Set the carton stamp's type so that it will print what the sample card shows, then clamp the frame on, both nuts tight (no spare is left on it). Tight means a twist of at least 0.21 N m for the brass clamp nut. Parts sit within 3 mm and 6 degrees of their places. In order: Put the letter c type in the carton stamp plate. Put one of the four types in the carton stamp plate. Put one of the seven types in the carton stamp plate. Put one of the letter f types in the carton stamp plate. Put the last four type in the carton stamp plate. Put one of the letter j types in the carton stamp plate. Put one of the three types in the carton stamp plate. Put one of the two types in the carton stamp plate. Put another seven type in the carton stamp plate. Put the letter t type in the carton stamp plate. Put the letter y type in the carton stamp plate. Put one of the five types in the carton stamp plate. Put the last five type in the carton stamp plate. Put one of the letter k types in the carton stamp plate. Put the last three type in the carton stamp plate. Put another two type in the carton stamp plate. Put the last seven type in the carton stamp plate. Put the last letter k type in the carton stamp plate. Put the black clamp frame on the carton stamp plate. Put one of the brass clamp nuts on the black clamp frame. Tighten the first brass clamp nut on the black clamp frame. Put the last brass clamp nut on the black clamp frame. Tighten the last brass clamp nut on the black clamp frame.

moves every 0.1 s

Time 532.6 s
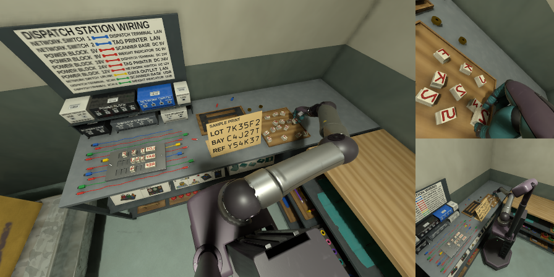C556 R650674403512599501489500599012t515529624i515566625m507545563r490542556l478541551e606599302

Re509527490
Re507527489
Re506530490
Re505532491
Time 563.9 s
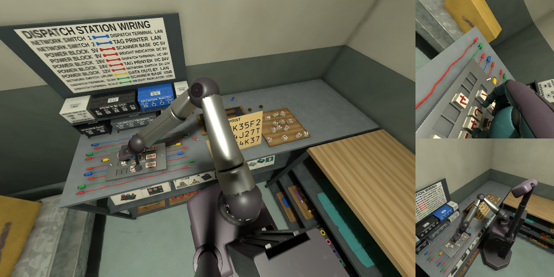C556 R399673333493596527402498481025t515519624i515574625m506544574r490541565l479539558e499569339

R605500501497504499500r500499501l500500501e586485513
R607501501497505499500e593491509
R607501502497506499500e595493501
R606501504496507499500e597492491
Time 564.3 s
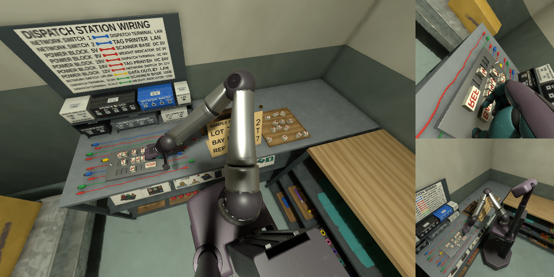C556 R430673334495597524401498485025t515519624i515574625m506544574r490540566l479539559e527566342

R605500505496508499500e596490479
R605500507496510499500e593485466
R604500509497511499500e586479452
R605499512497512499500e575472438
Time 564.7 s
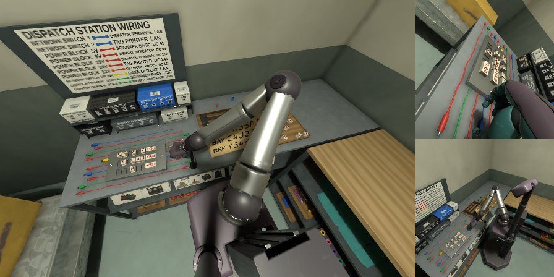C556 R462673336497598521400498495025t515519624i515574625m506544574r490540566l479539559e556563334

R605499513497512499500
R605500514497513499500
R605502514496514499500
R605502516496516500500e518470435
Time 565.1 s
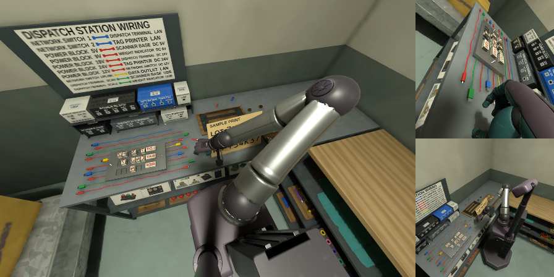C556 R498673340500598518401498510025t515519624i515574625m506544574r490540566l479539559e573554313

R605501518496517500500e507473444
R604499519497518500500e502478454
R604499520497519500500e500484464
R604499520497520500500
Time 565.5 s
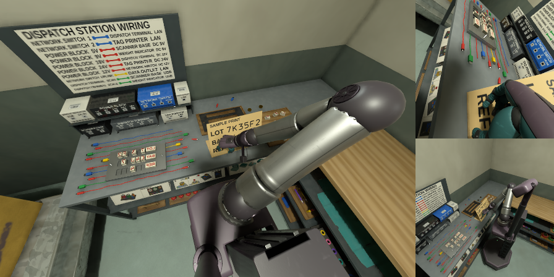C556 R529674346502599514404498529025t515519624i515574625m506544574r490540566l479539559e576547297

R604501521497521500500
R603502521497522500500
R602502522497523500500
R602502523497524501500
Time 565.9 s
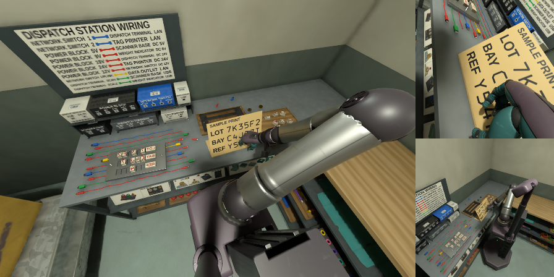C556 R557674352504599511412498548025t515519624i515574625m506544574r490540566l479539559e578547291

R602500524497525501500e516514504
R601500525497526501500e516517508
R601498526498527501500e516519511
R601499528498528501500e519523513
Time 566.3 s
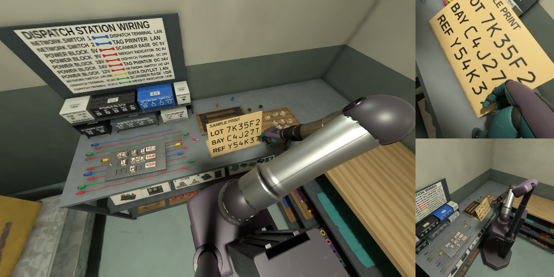C556 R592674360504600506430499572025t515519624i515574625m506544574r490540566l479539559e583552293

R602499529498529502500e521528516
R600499531498530502500
R598499533498532502500
R597498534499533501500
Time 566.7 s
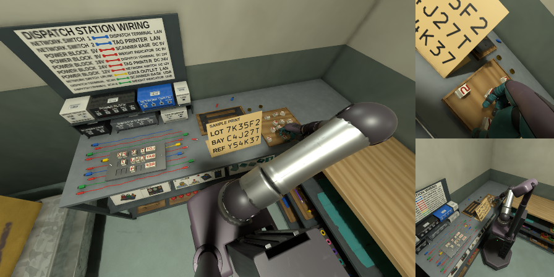C556 R622674369503600502457500590025t515519624i515574625m506544574r490540566l479539559e590561298

R596497534499534501500
R597498535500534501500
R594499536500534502500
R582505532500530502500
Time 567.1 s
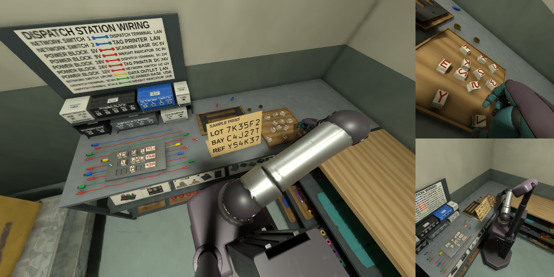C556 R652674379501600500491500600025t515519624i515574625m506544574r490540566l479539559e595575307

R566511526500525501500
R543515517501517500500
R525515510501510499500
R511510504501505499500
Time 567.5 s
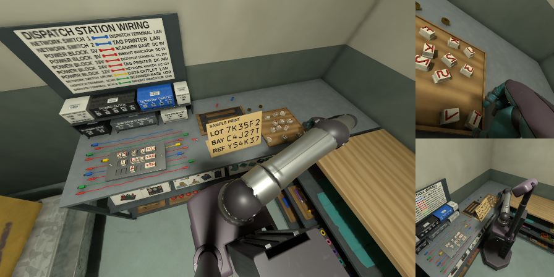C556 R666678384499600500509500600025t515519624i515574625m506544574r490540566l479539559e599591312

R504505501
hold
hold
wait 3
R498499499
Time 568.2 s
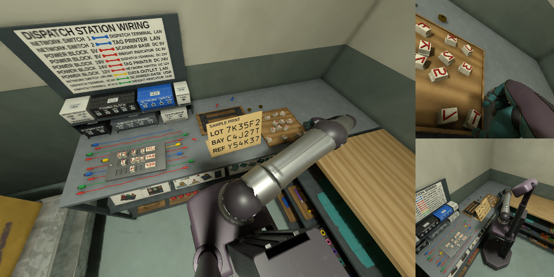C556 R667679385500600500510500599025t515519624i515574625m506544574r490540566l479539559e599593313

hold
hold
R498499499
hold
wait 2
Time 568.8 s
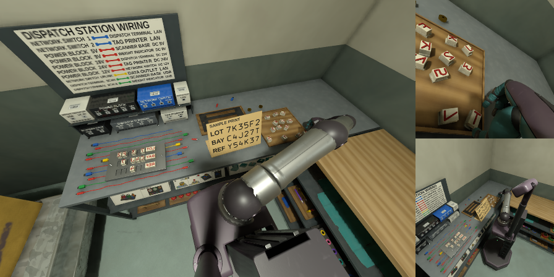C556 R666679385500600500510500599025t515519624i515574625m506544574r490540566l479539559e599592313

R498506499
R497513499
R497517499
R497516499
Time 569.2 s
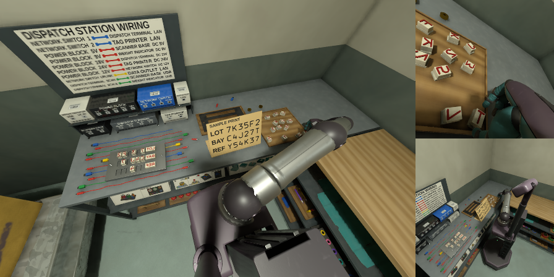C556 R666683385500600500510500599025t515519624i515574625m506544574r490540566l479539559e599593313

R498511499
hold
hold
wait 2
R499500499t500505500i500495500
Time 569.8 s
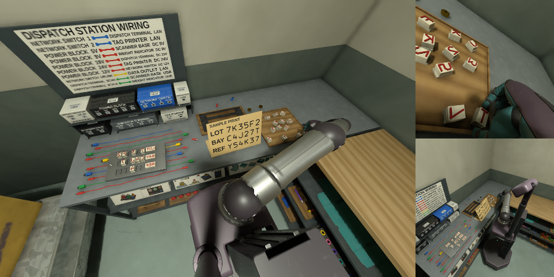C556 R666685385500600500510500599025t515519624i515574625m506544574r490540566l479539559e600595313

R499501499
Ri500495500
Rt500504500i500494500
hold
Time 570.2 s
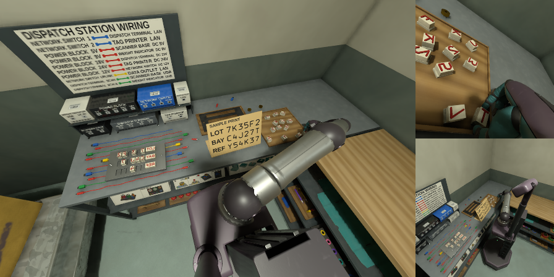C556 R666685385500600500510500599017t515524624i515568626m506544574r490540566l479539559e600595313

Rt500504500i500494500
Rt500504500i500499500
Rt500503500i500496499
Rt500509498i501489497m500500498r500501498l500500499
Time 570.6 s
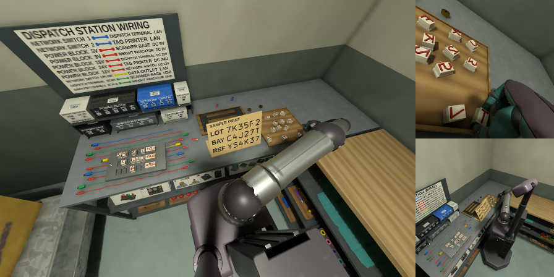C556 R666685385500600500510500599014t515526625i515566626m506544574r490540566l479539559e600595313

Rt501515496i502483495m500500497r500500497l501500497
Rt501517495i503482494m500500497r500500497
R499500499t502518495i503482494m500500497r500500497l501501497
R499498499m500500497r500500497
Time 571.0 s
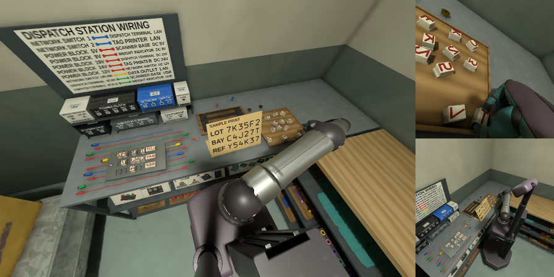C556 R666685385500600500510500599012t515527624i515564625m507544570r490540562l479539556e600595313

R498486500m500500497r500500497l500500498
R498470500m500500497r500500497l500500498
R497449499
R494435497m500500497r500501497l500501498
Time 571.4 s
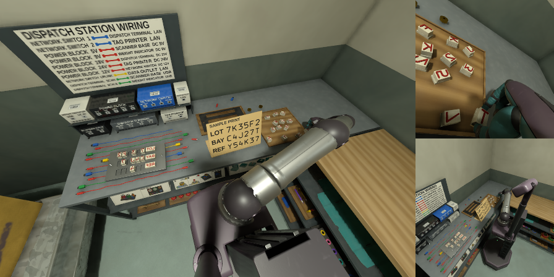C556 R665676385500600500510500599012t515527624i515564625m507544566r490540559l479540553e598591313

R481428496e478443495
R463426495500499500500m500500497l500501498
R440425495500498499500
R423426494501497499500m500501498r499501499l500501499
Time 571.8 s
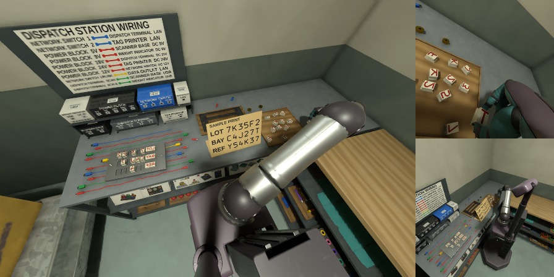C556 R654654384501600501509499600012t515527624i515564625m507544563r490541557l478541551e590571310

R422435494
R430446493
R441456494500498500500r500502499
R445458495500498500500
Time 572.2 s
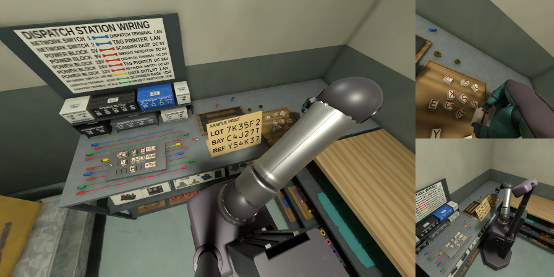C556 R634637383502600502507498600013t515527624i515564625m507545562r490543556l478542551e574549304

R435451493500498499500
R421443491501497499500
R408449489501497499500
R402463488501497499500
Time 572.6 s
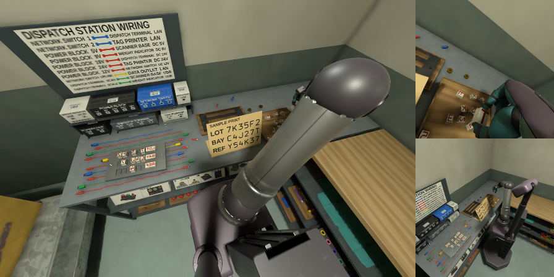C556 R610622381503600503505497600013t515527624i515564625m507545562r490543556l478542551e557536296

R400481488501497499500
R401492488501497499500
R402498487501497499500
R403500486501497499500
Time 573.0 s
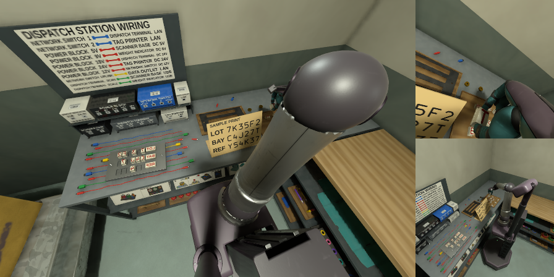C556 R580619378505600504502496600013t515527624i515564625m507545562r490543556l478542551e539529284

R403500485500497499500
R403499485501497499500
R403499484501497499500
R404499482501497499500
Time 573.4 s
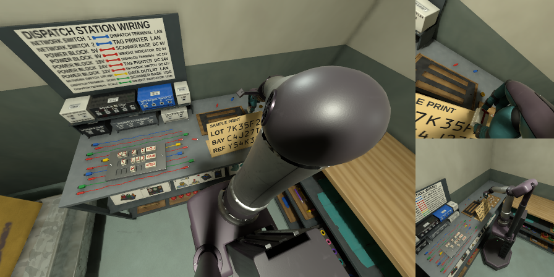C556 R554619375506600505499495600013t515527624i515564625m507545562r490543556l478542551e528527272

R404500480501497499500
R404500480501497499500
R404499481501497499500
R403499482502497499500
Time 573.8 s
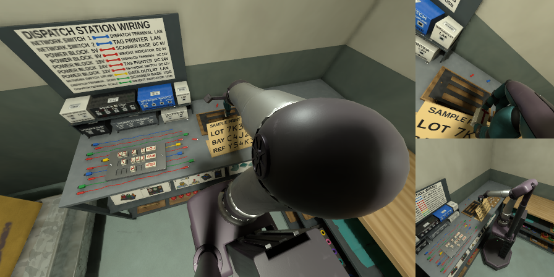C556 R525619370507600506496494600013t515527624i515564625m507545562r490543556l478542551e524527261

R404499482502497499500
R405500480502497499500e494500498
R406500479e499499509
R407501478501497499500
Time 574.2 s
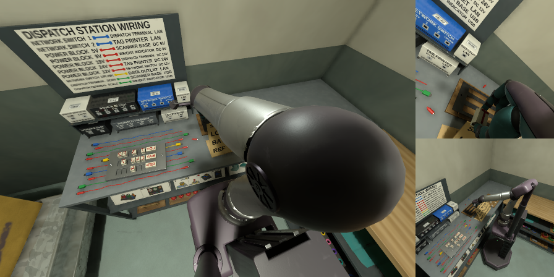C556 R492619363510599508492493599013t515527624i515564625m507545562r490543556l478542551e522527260

R410500479
R413499480502497500500
R416497482e531510601
R417497482503498501500e508518601
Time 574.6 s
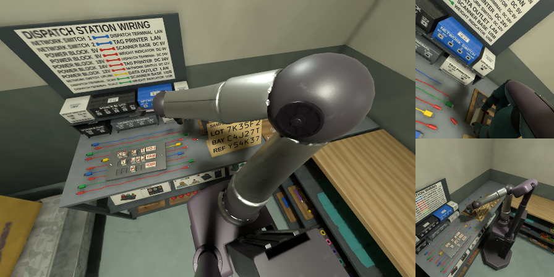C556 R469619358511599508489493599013t515527624i515564625m507545562r490543556l478542551e531527279

R416499481503498501500e482523593
R411501479502497500500e458528581
R407506477502497499500e439533570
R405519476502497499500e423540560
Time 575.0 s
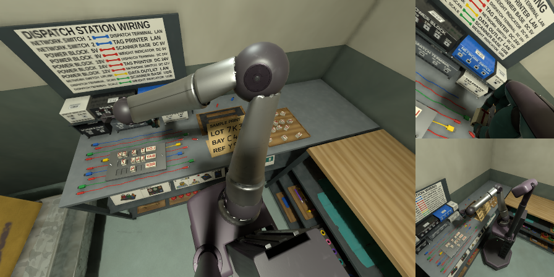C556 R439619352510599511486491599013t515527624i515564625m507545562r490543556l478542551e524535306

R410532475502497499500e417543547
R424539477e423542533
R438539479501498499500
R449538482501498499500
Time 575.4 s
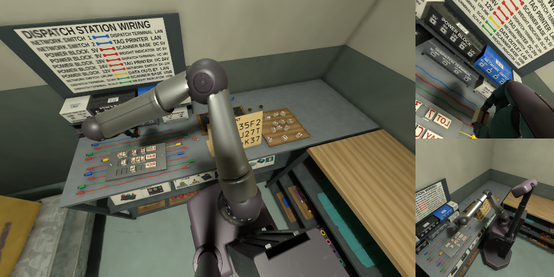C556 R415630346512599512484490598013t515527624i515564625m507545562r490543556l478542551e501547319

R454536484
R454536484501498500500
R454535484e450537501
R454535484501498500500e451539498
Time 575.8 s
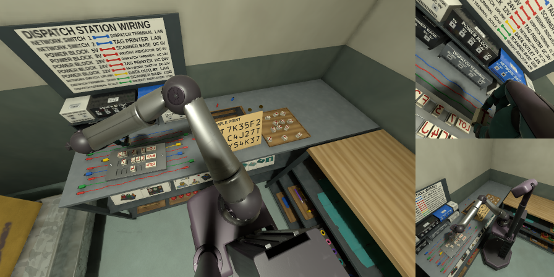C556 R402640342512598513482489598013t515527624i515564625m507545562r490543556l478542551e485558321

R459531486e457536496
R472522490
hold
hold
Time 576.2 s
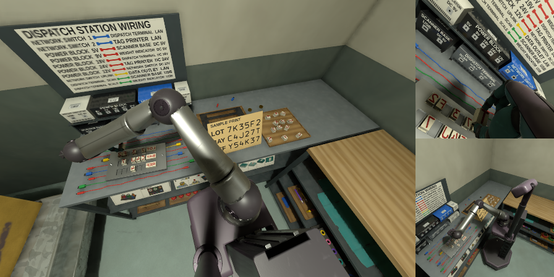C556 R392648339512598514481489598013t515527624i515564625m507545562r490543556l478542551e475566320

hold
hold
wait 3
R503499500
hold
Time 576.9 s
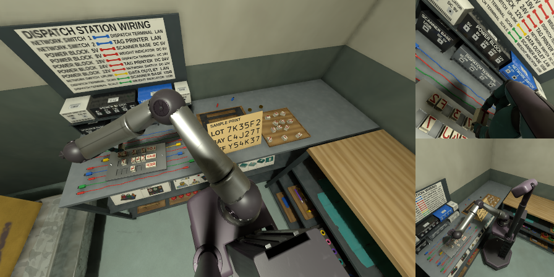C556 R392649339512598514481489598013t515527624i515564625m507545562r490543556l478542551e474567320

hold
hold
Rt501518495
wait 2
R476520491501499500500
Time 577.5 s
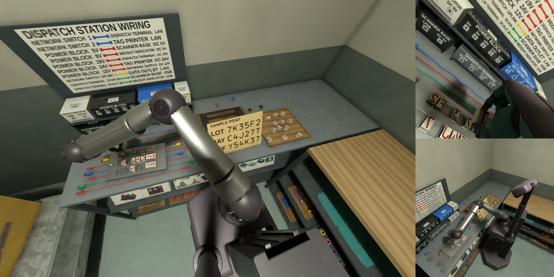C556 R392649339512598514481489598013t515527624i515564625m507545562r490543556l478542551e475566320

R452543484501498500500
R440563479501498499500e440567475
R446570481e446571474
R465562487502499500500e462558480
